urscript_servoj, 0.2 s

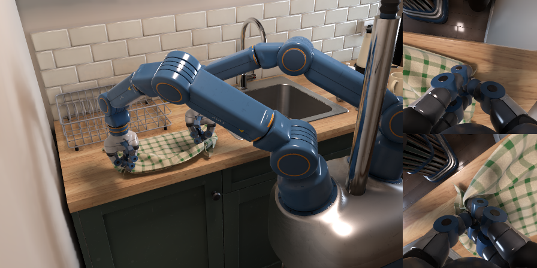R joints -52 70 -12 58 -3 67 -6, 435 255 980, 0 0 -100, 59 81 0, 0, tips 0 -2 113, 21 5 118, -18 2 116. L joints 52 34 21 80 -33 59 -100, 424 534 962, 0 0 -100, -19 98 0, 0, tips 0 0 112, 20 -5 118, -18 -1 116. Torso joints 192. Camera -603 672 1604, 81 -33 -48, -39 -92 -5
servoj([-0.9087, 1.2271, -0.2036, 1.0129, -0.0473, 1.1650, -0.1068]) # right
rq_move(255) # right
set_thumb([0.000, -0.002, 0.113]) # right
set_index([0.021, 0.005, 0.118]) # right
set_middle([-0.018, 0.002, 0.116]) # right
servoj([0.9157, 0.5921, 0.3635, 1.4040, -0.5706, 1.0303, -1.7504]) # left
rq_move(255) # left
set_thumb([0.000, 0.000, 0.112]) # left
set_index([0.020, -0.005, 0.118]) # left
set_middle([-0.018, -0.001, 0.116]) # left
set_torso([0.192])

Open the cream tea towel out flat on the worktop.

servoj([-0.9045, 1.2915, -0.1895, 0.9100, -0.0526, 1.2077, -0.1315]) # right
set_thumb([0.000, 0.007, 0.105]) # right
set_index([0.016, -0.005, 0.112]) # right
set_middle([-0.015, -0.005, 0.112]) # right
servoj([0.9460, 0.6342, 0.3705, 1.3083, -0.5657, 1.0712, -1.8516]) # left
set_thumb([0.000, -0.010, 0.106]) # left
set_index([0.016, 0.006, 0.112]) # left
set_middle([-0.015, 0.006, 0.112]) # left
